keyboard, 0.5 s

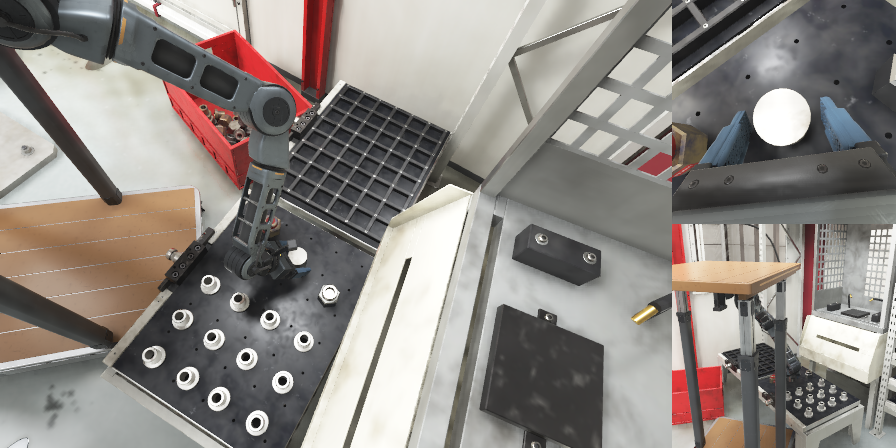R -7 985 420, 57 73 37, 54 1 -84, 83. Camera 1342, 10 87 48, 99 -11 0

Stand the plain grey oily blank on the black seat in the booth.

> d1 x39
